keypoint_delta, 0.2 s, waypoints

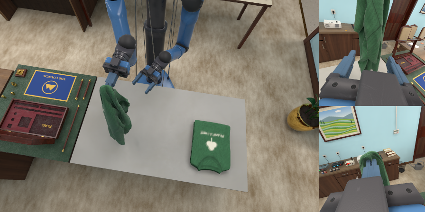R -172 648 341, -28 3 -96, -96 0 28, 2. L -66 919 495, -61 17 -77, -79 -1 62, 80. Base. Camera 1396, 4 92 38, 100 -4 0

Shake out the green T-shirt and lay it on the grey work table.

R500500500496499502504499499 L492491497503499495505499498 B500500500
